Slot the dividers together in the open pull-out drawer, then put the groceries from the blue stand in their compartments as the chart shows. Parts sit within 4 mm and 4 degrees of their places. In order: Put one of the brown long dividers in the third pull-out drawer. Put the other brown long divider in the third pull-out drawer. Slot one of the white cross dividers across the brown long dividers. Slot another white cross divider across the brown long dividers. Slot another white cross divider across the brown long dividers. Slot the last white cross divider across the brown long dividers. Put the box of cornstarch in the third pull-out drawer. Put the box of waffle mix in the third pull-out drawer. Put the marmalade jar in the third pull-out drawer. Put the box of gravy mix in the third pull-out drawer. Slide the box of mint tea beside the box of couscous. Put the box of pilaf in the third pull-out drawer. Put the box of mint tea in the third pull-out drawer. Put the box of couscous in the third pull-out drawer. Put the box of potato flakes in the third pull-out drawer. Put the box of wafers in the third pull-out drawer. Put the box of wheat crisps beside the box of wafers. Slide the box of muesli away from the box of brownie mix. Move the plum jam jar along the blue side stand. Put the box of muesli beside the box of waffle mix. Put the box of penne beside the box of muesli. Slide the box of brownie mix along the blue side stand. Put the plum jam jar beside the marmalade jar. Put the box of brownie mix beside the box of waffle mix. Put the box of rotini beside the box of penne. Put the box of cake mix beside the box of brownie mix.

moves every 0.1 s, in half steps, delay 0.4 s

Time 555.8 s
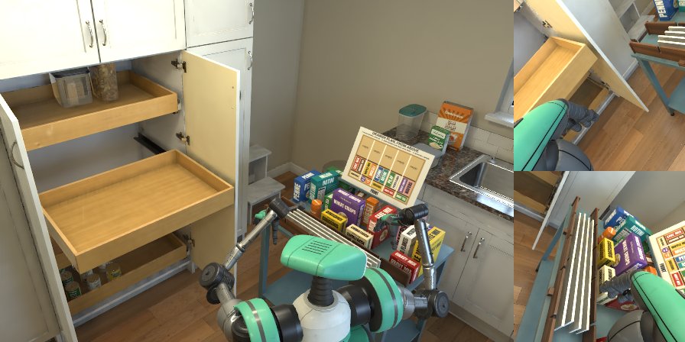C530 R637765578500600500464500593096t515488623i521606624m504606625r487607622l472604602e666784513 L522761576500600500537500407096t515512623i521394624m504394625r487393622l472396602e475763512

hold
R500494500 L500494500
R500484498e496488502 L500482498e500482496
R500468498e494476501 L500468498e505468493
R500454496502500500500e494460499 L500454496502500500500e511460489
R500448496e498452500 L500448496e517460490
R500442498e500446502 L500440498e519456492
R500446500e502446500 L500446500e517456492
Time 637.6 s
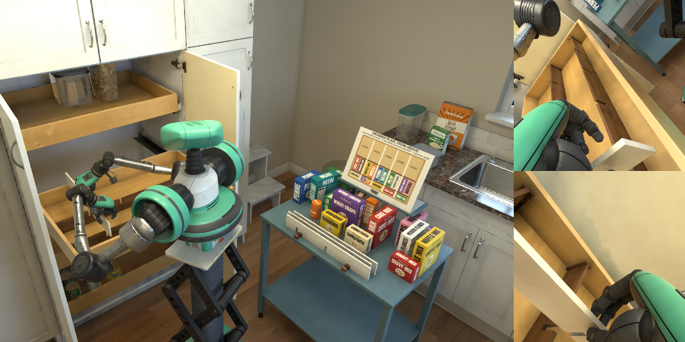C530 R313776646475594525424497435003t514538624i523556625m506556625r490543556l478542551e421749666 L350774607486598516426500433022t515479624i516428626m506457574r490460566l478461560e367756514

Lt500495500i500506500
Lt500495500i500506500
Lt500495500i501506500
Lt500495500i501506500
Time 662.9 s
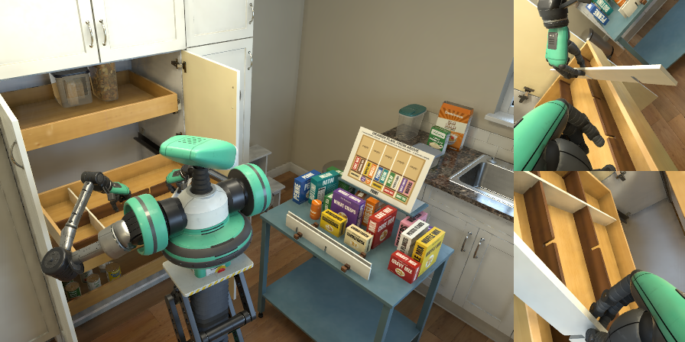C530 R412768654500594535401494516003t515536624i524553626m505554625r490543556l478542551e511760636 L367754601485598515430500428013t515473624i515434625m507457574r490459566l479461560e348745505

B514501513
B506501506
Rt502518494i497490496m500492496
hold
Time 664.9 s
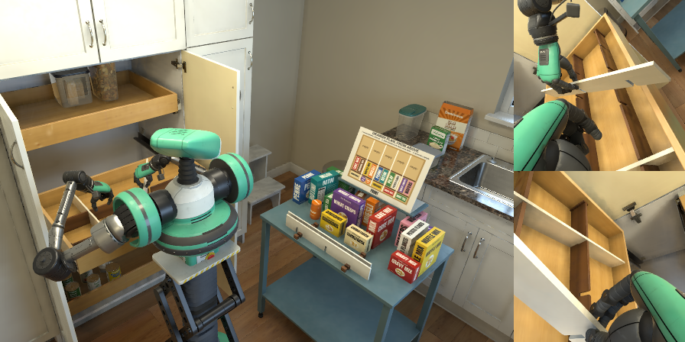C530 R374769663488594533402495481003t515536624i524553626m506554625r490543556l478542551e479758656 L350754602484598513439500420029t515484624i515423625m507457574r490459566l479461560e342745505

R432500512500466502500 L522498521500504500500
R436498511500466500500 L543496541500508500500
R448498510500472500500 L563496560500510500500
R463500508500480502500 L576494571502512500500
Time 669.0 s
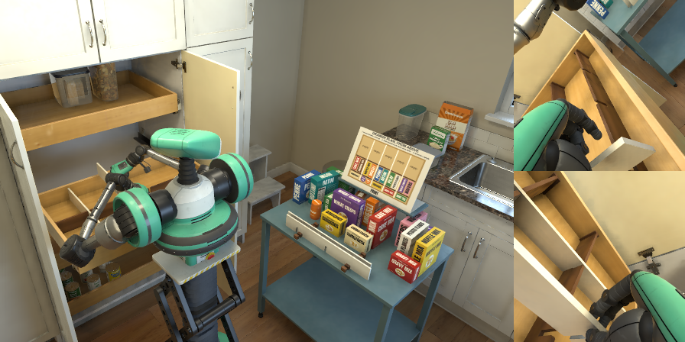C530 R342776672472594522422491438003t515536624i524553626m505554625r490543556l478542551e450747654 L379775634486598516425501433029t515484624i515423625m507457574r490459566l479461560e348758536

Lt500496500i500504500
Lt500496500i500505500
Lt500496500
Lt500496500i500505500
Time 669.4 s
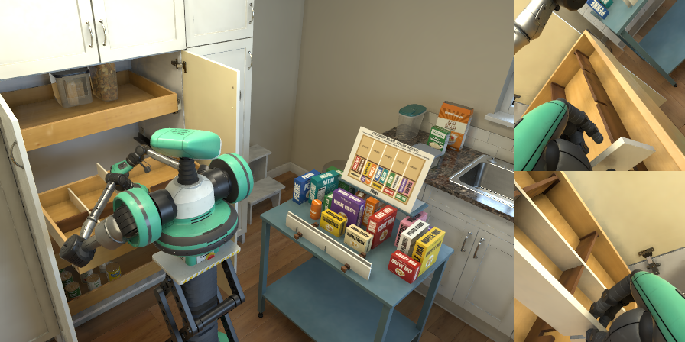C530 R342776672472594522422491438003t515536624i524553626m505554625r490543556l478542551e450747654 L379775634486598516425501433020t515477624i515429625m507457574r490459566l479461560e348758536

Lt499496500i500505500
Lt499496500i500505500
Lt500496500i501505500
Lt500495500i500505500
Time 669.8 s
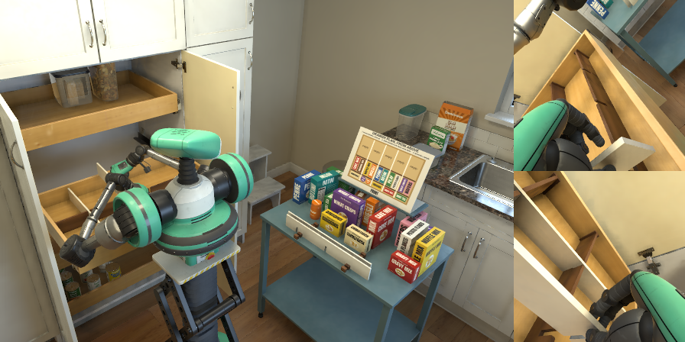C530 R342776672472594522422491438003t515536624i524553626m505554625r490543556l478542551e450747654 L379774634486598516425501433012t515473624i515434625m507457574r490459566l479461560e348758536

Lt500495500i500505500
Lt500495500i501505500
Lt500495500i501505500
Lt500498499i500502499
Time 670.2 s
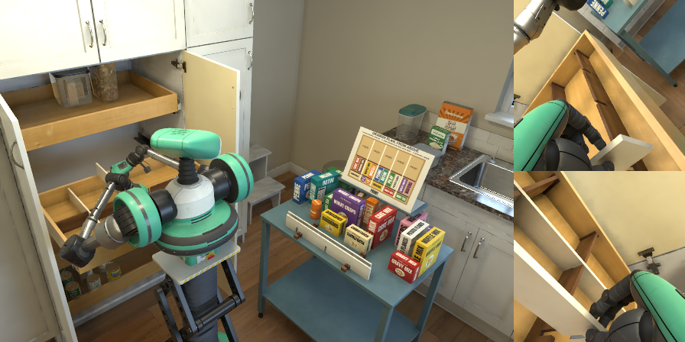C530 R342776672472594522422491438003t515536624i524553626m505554625r490543556l478542551e450747654 L379774634486598516425501433004t515468625i516440626m507457574r490459566l479461560e348758536

Lt501490496i502510496m500500499r500500499l500500499
Lt502481492i503518491m500500497r500500497l500500497
Lt503476490i504523489
Lm500500497r500500497l501499497
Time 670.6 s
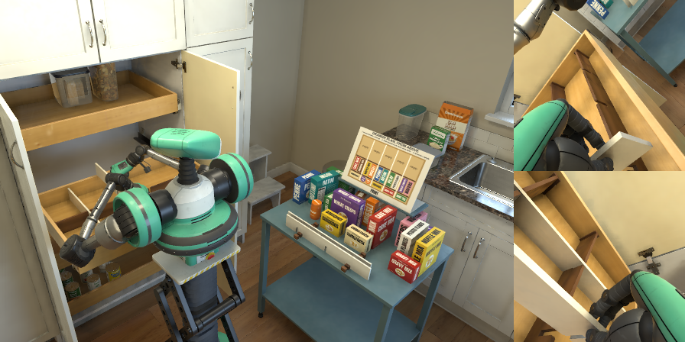C530 R342776672472594522422491438003t515536624i524553626m505554625r490543556l478542551e450747654 L379774634486598516425501433000t515464625i516444626m507457574r490459566l479461560e348758536

Lm500500497r500500497l501499498
Lm500500497l501499498
Lm500500497r500500497l500500498
hold
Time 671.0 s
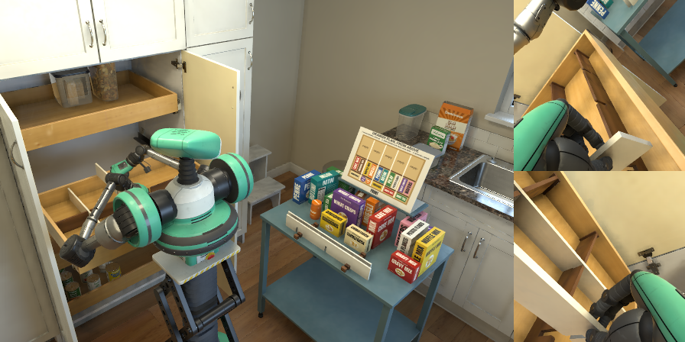C530 R342776672472594522422491438003t515536624i524553626m505554625r490543556l478542551e450747654 L379775634486598516425501433000t515463624i517446625m507457571r490459563l479461557e348758536

Lm500500497r500499497l500500498
Rt502519493
R502500496t501516494i498491497m500494496
R507502491t501514495i498492497m500495497 Lm500499498r500499498l500499499
R512506485t501512496i498493498
R514506484m500495498
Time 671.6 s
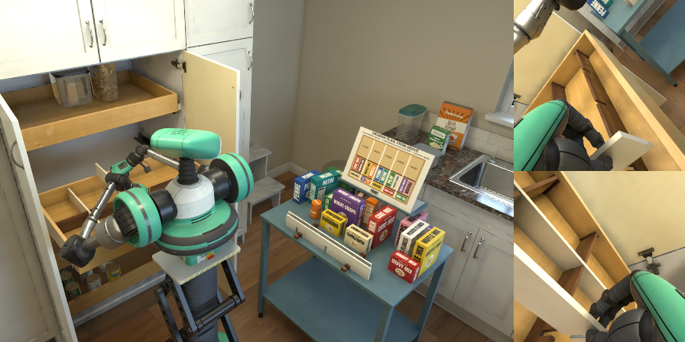C530 R342776672472594522422491438003t515536624i524553626m505554625r490543556l478542551e450747654 L379775634486598516426501433000t515463624i517446625m507457566r490459558l479460553e348758536

R514506486t504511497i498494498
hold
Rt506510497
Rm500496498
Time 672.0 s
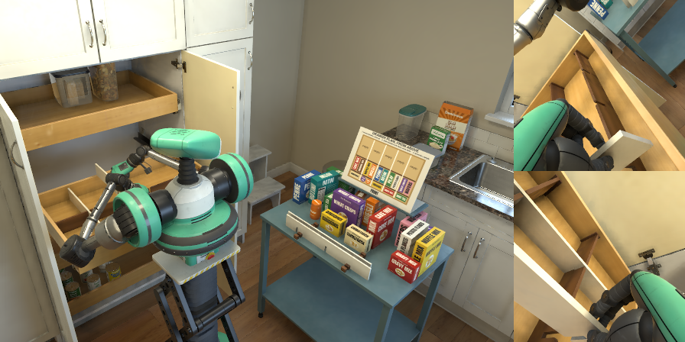C530 R343776671472593522422491438003t512535624i524553626m506555625r490543556l478542551e451748654 L380775633487598516425501433000t517463624i518446625m507456564r490458556l478459552e348758536

hold
R502504496t506516495i498492497m500493497r500499501l501500501 L496500504
R502508496504500498500t507523491i497488495m499490495 L496506502504498500500
R503508494506500499500t507526489i497487494m499489494 L498508500506498501500
R507508491i497486494m499488494r500501499 L500506496506500501500
R509506489502500498500l500500499 L505504495
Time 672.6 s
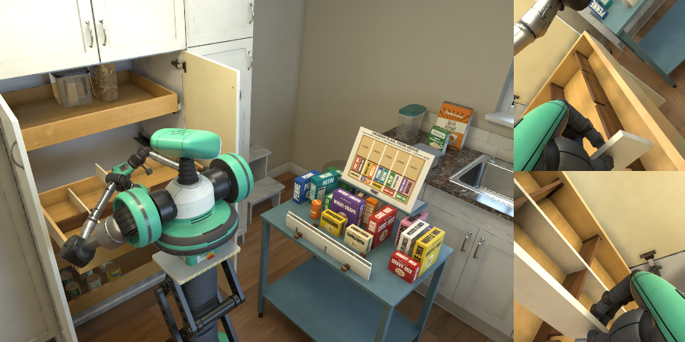C530 R345777670472593522422491438004t513535624i524553626m506555625r490543556l478542551e453750654 L380775633487598516425501434000t517463624i518446625m507456563r490458556l478459552e348758536

R512508487500500496500 L507502493
R509510489 L502502496500500498500
R502512496496498496500 L496504502498500498500
R500512496 L494504503
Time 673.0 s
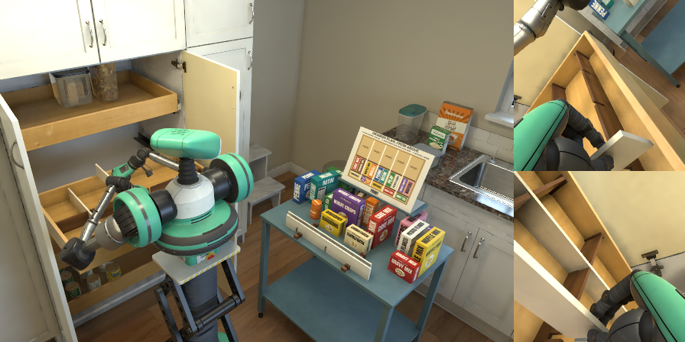C530 R345778669472593525422493438002t513536624i524552626m507554625r490543557l479541552e454750654 L380777633487597518425503433000t517463624i518446625m507456563r490458556l478459552e349759534

R502506496t508526490 L496502502
L498500502
hold
hold
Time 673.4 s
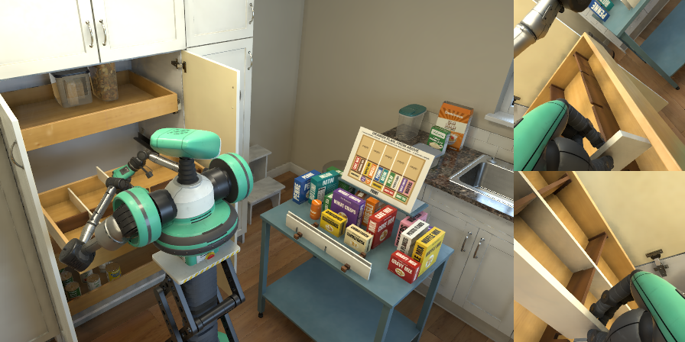C530 R345780669474594524422494438002t513536624i525552626m507554625r490543556l478541551e454751654 L381778632488598518425503433000t517463624i518446625m507456563r490458556l478459552e349759533

R503506494500500502500 L498508502500500504500
R503514494500500504500 L498520502499500506500
R504528496500500504500 L498534502
R502538496 L498540502
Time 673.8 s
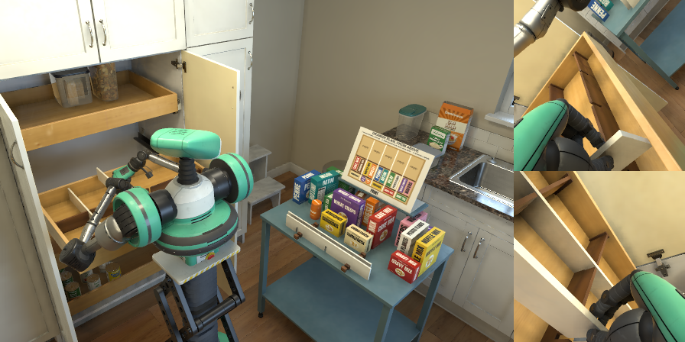C530 R346781669474593524422494438002t514536624i525553626m507554625r490543556l478541551e454751654 L381778632488598518425503433000t517463624i518446625m507456563r490458556l478459552e349759533

R502540496t508526489i495485494 L496538502
R500532496 L496532502
R502532496 L496532502
R502534496 L498536502
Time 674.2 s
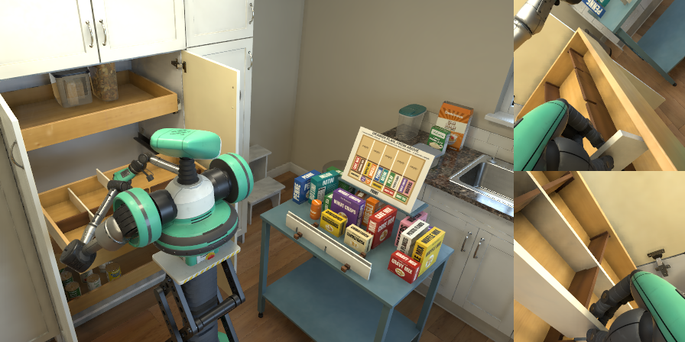C530 R346785668471593524422492438002t514536624i525553626m507554625r490543556l478541551e455753653 L381783632486598517425501434000t517463624i518446625m507456563r490458556l478459552e350760532

R500538496 L498538502
R500536496 L498536502
R500524496 L498524502
hold
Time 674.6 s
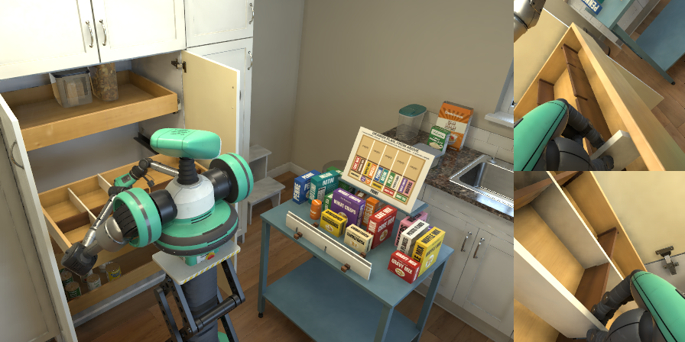C530 R346792668471593524422492438003t514536624i523553626m507554625r490543556l478541551e456755651 L381790632486598517425501433000t517463624i518446625m507456563r490458556l478459552e351762531

R502504498t509526489i498486494m498488493
hold
Rt507520492i498489496m498491495 Lt501483494i502517493r499499500l500500499
Rt502507498i498497499m499497499 Lt500494498i500506498r500499500l500500499
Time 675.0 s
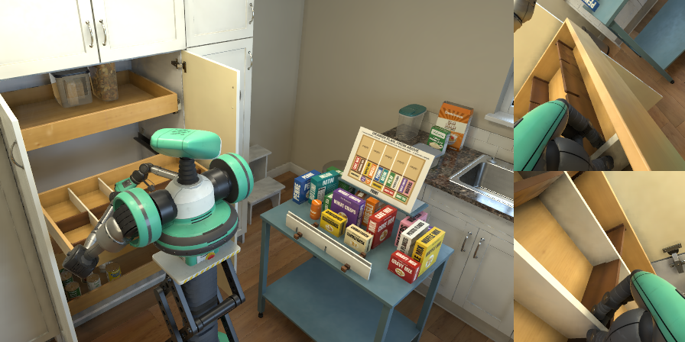C530 R346797668471593524422492438002t514536624i522553626m507554625r490543556l478541551e455757650 L381796632486598517425501433000t517463624i518446625m507456563r490458556l478459552e352763529

Rt499500500i498501500m500501500 Lt500501500i499500500r500501500l500500501
R502506498t500499500i499501500m501501500 L498504500t499501500i499499500r500501500l500500501
Rt501499500i499502500m501502500 Lt500502500i500498500
R500502500t501498500i499502500m500502500 Lt500502500i500498500
Rt501495500i500507500m500506500r500499501l500499501 Lt500505500i499494500m500500502r500500501l501500501
Rt501491499i500515500m500510499r500500503l501497503 Lt499507500i498491500m500501506r500502503l501501504
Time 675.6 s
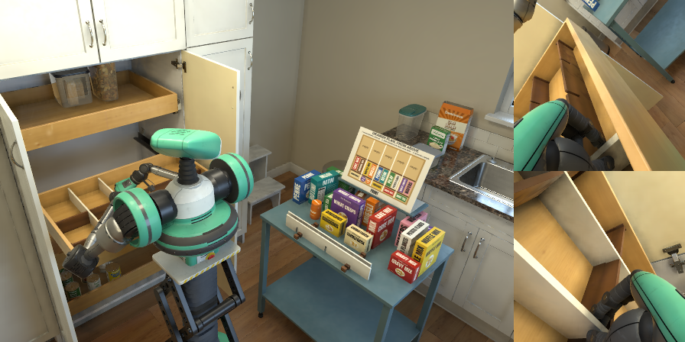C530 R346797668471593524422492438005t513535625i523553626m507555626r490543556l478541551e455757650 L381796633486597518425501433000t517464624i518445625m507456563r490458556l478459551e352764529

Rt501494500i501511500m499508500r500499504l500498505 Li498493500m500500506r500501506l500501503
Rt501498500i501505499r500497504 Li498496500m500500506r500501504l500500503
Rr500498505l500500502 Lt499501500m500500505r500500503l500500503
Rr500499505l500501503 Lr500500502l500500502
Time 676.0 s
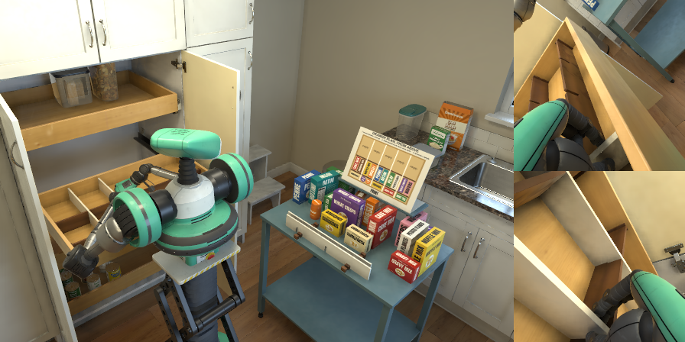C530 R346798668472593524422492438011t514532625i522557626m507558625r490543556l478541551e456757650 L380796633486597517425501433003t517467624i518441626m507456564r490458557l478459552e352764529

Lr500500502l500500502
Rl500500503 Lm499500501r500500502
Rr500500501 Lr500500502
Rl501499501 Lr500500502l501501502
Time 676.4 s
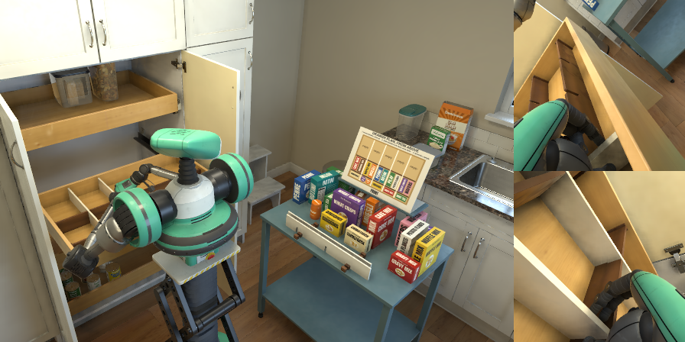C530 R346798668472593524422492438025t515527625i523566626m506566625r490540562l478539556e456757650 L380796633486597517425501433012t516472624i515434626m507456572r490460562l478460557e352764529

hold
Ll501501501
R500496500 L500496500
R500478500 L500478500
R502454500 L500456500
R514434504500506500500 L495432493500498500500
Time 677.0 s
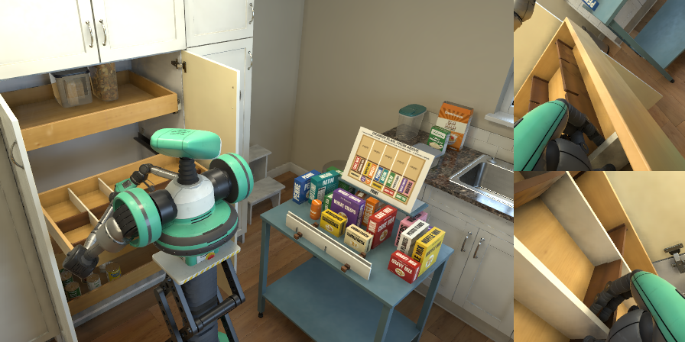C530 R346798668472593524422492438025t515527625i523566625m506566625r490540566l479539559e456757650 L380796633486597517425501433012t515472624i515434626m506457574r490460566l479460560e352764529

R525430507498514498500 L486420484500496500500
R545448511498526498500 L466422466500494500500
R559472513498534498500 L450432448498490500500
R569488516500538496500 L439438436498488500500
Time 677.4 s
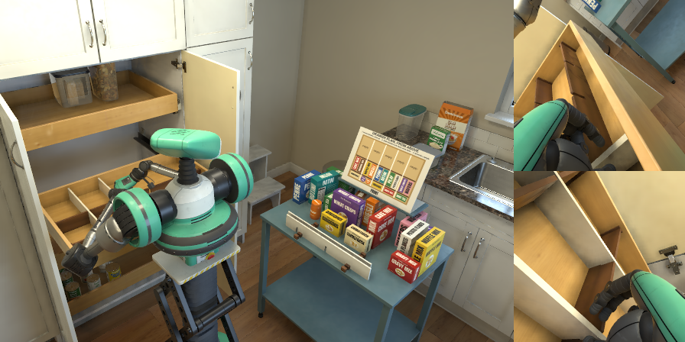C530 R346792668472593524422492438025t515527625i523566625m506566625r490540566l479539559e456756651 L380790632486597518425501433012t515472624i515434626m506457574r490460566l479461560e351763530

R569488516500538496500 L437438436498488500500
R568488518498540496500 L435438436498488500500
R568488518498540498500 L437438436498488500500
R568488520498540496500 L437442436496490500500e488462444
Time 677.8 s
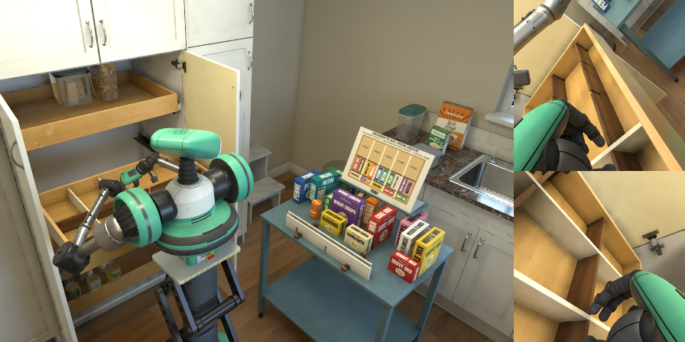C530 R356783671477593528411492454025t515527625i523566625m506566625r490540566l479539559e464757654 L372775625485597517429501429012t515472624i515434626m506457574r490460566l479461560e346757526

R568488518500540496500 L440444441496490500500
R568486518500540496500 L451454452498492500500
R568488518498538496500 L464466464498492500500
R568488520498538496500 L480482480
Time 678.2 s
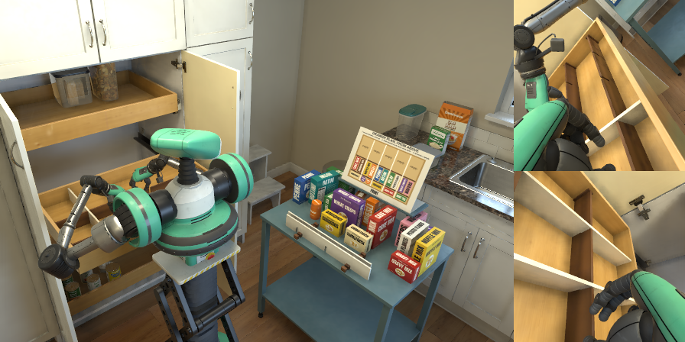C530 R370780674487594532402494480025t515527625i523566625m506566625r490540566l479539559e477759655 L359763611484598515435501424012t515472624i515434626m506457574r490460566l479461560e342749513

R568488520498540496500
R568488520498540496500
R568488518498538496500
R568488518498538496500
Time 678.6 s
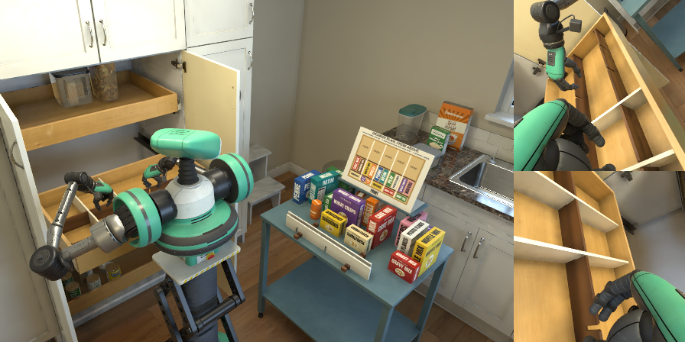C530 R385778678499594533400496508025t515527625i523566625m506566625r490540566l479539559e487760655 L350754602483598513440500420012t515472624i515434626m506457574r490460566l479461560e341742504

R564488518500538496500
R553492514500530496500
R537494510498522496500
R521498507498512496500
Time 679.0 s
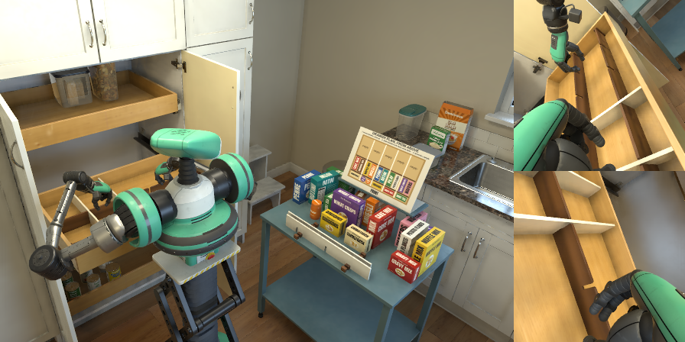C530 R399775681509595531406497535025t515527625i523566625m506566625r490540566l479539559e495760654 L350754602483598512440500420012t515472624i515434626m506457574r490460566l479461560e341741503

hold
R500500500
hold
hold
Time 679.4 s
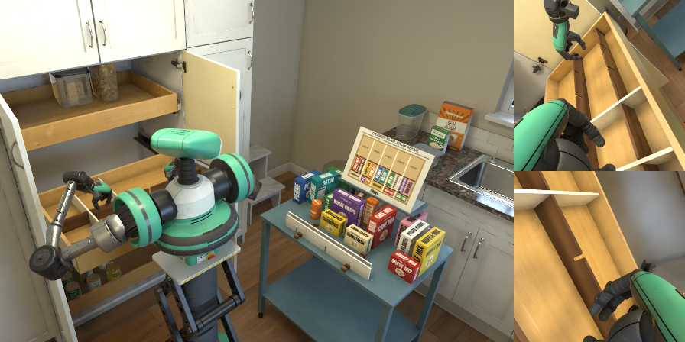C530 R409773684517594528415499552025t515527625i523566625m506566625r490540566l479539559e500759654 L350754602483598512440500420012t515472624i515434626m506457574r490460566l479461560e341741503

hold
B499498496
B496491483
B491483465
B487475449
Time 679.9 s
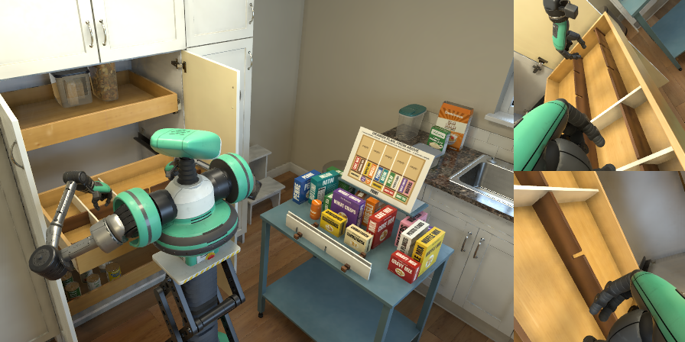C530 R410773684518594528415500553025t515527625i523566625m506566625r490540566l479539559e500759654 L350754602483598512440500420012t515472624i515434626m506457574r490460566l479461560e341741503

B484469438
B483466433
B482468434
B485473442
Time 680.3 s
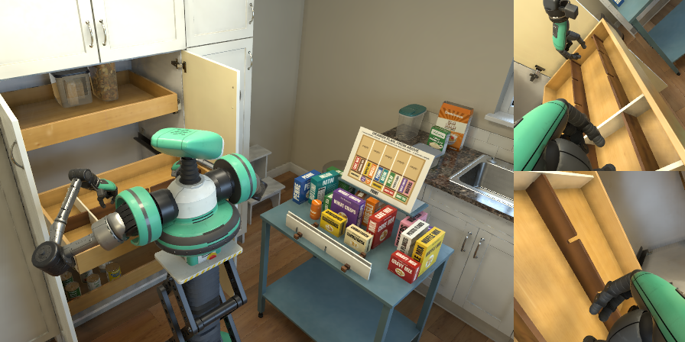C530 R422773687520594527419501558025t515527625i523566625m506566625r490540566l479539559e508759652 L356754609485598514435500424012t515472624i515434626m506457574r490460566l479461560e342741509

B489479456
B494488474
B497495488
B499500490
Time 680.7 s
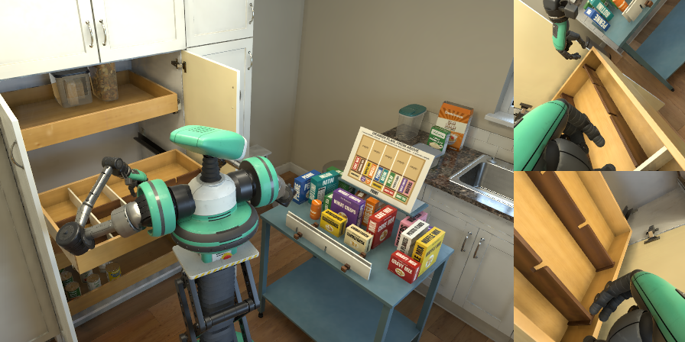C530 R462774694524594523431500572025t515527625i523566625m506566625r490540566l479539559e538759643 L384754629486598516422499437012t515472624i515434626m506457574r490460566l479461560e349741533

B499501481
B499501470
B498501460
B497501451
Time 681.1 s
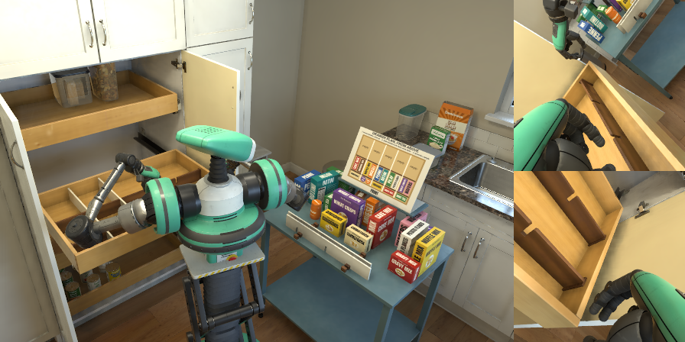C530 R476773693525594521436500577025t515527625i523566625m506566625r490540566l479539559e551759637 L393754634487598517418499443012t515472624i515434626m506457574r490460566l479461560e353741543

B497501441
B497502434
B496503427
B495503422
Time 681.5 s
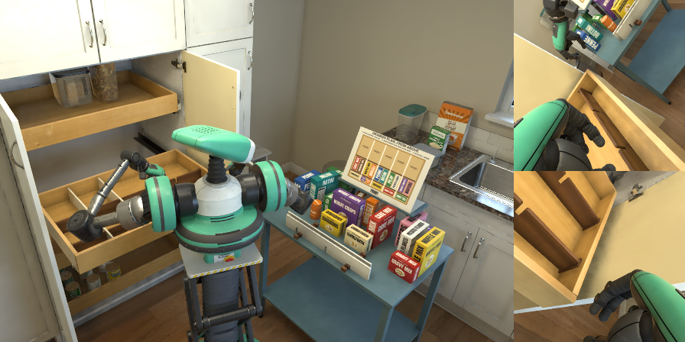C530 R487773692528594519444500583025t515527625i523566625m506566625r490540566l479539559e556759630 L399754641489598518413500451012t515472624i515434626m506457574r490460566l479461560e352741552

B496502418
B496502415
B495502414
B495502415
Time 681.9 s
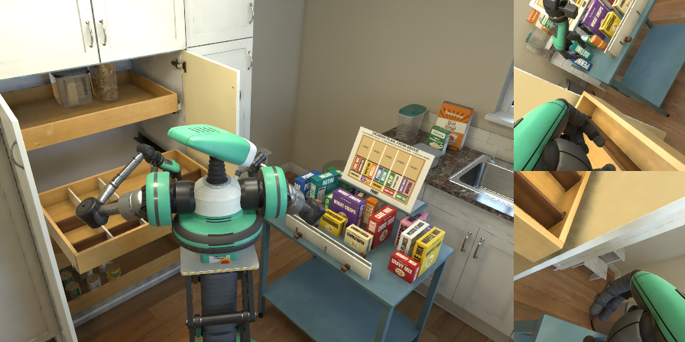C530 R511773685531594513460500592025t515527625i523566625m506566625r490540566l479539559e567759612 L415754652493598520405500468012t515472624i515434626m506457574r490460566l479461560e351741572

B496502417
B496503420
B495503425
B496502432
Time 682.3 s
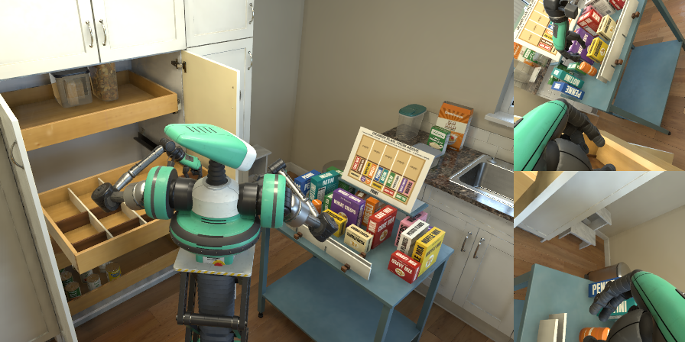C530 R539773670533594505484500599025t515527625i523566625m506566625r490540566l479539559e576759585 L438754660498598521400499492012t515472624i515434626m506457574r490460566l479461560e357741599

B497501439
B497501447
B497501456
B498501466
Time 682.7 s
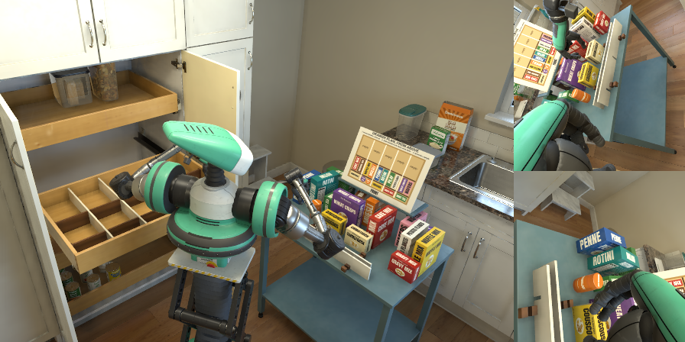C530 R561773650533594498506500600025t515527625i523566625m506566625r490540566l479539559e578759559 L460754663503598521401500514012t515472624i515434626m506457574r490460566l479461560e367741622

B499501476
B500501487
hold
hold
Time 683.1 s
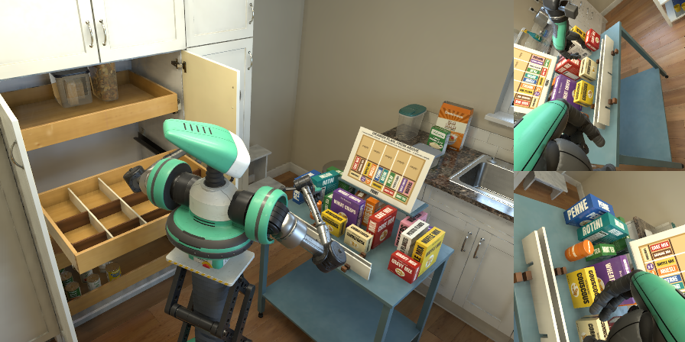C530 R573773635533594493520500598025t515527625i523566625m506566625r490540566l479539559e576759541 L475754663505598520404499528012t515472624i515434626m506457574r490460566l479461560e378741636

hold
hold
R502502500500502500500t500501500i500499500m500499500
R511516509500510500500t500502500
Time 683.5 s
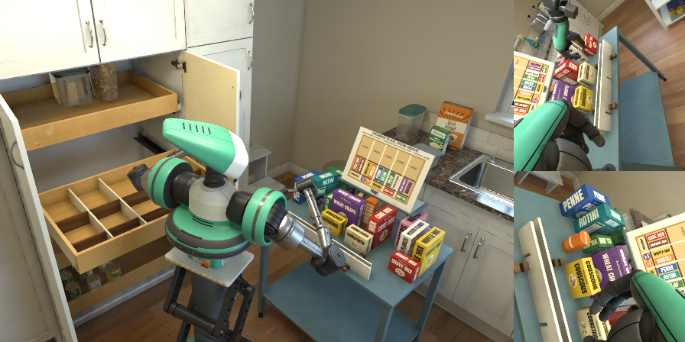C530 R575773632532594492523500597025t515527625i523566625m506566625r490540566l479539559e575759537 L478754663506598520405500532012t515472624i515434626m506457574r490460566l479461560e381741640

R522534521500518500500t501511497i500495498m500495498r500500499l500500499
R532550532500528500500t500502500i500498500m500498500r500500501l500500501
R538560537500532500500t501507498i500496499m500496499r499500500l500501500
R540564539500536498500t502516494i499492498m499492497r500501498l500501498
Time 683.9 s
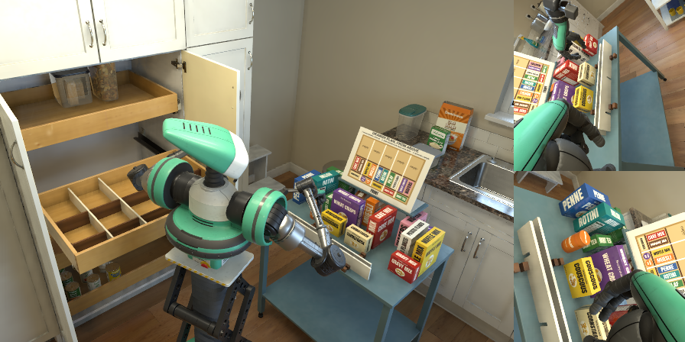C530 R575774632532594492524500597024t515528624i523566625m506566625r490540566l479539559e575759537 L478754662506598520405500531012t515472624i515434626m506457574r490460566l479461560e381741640

R542566539500536498500t500499500i500501500m500499500r499500500l501500500
R542566539500536498500t500505499i500498500m500497499r500500499l500500499
R542566539502536498500t498489504i501504502m501505502r500500502l500499502
R538570537502534498500t500500501i500499500m500499500r501500500l500500501
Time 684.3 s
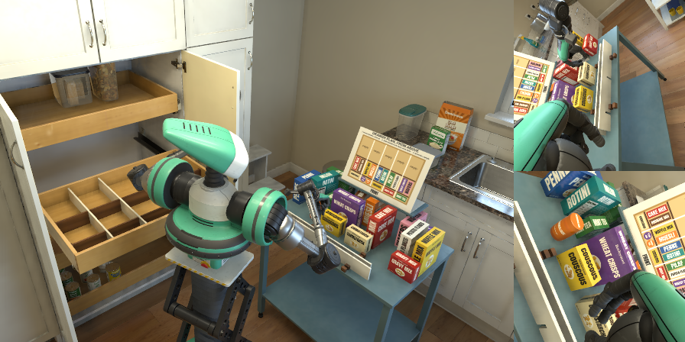C530 R582784638530594485543501590012t516535623i523562624m506561624r490540566l479539559e571762542 L478754663506598520405500531012t515472624i515434626m506457574r490460566l479461560e381741640

R534570532500532498500t499493502i500502501m500503502r500500501
R524564521500522498500m500502501
R511552511
R504530502
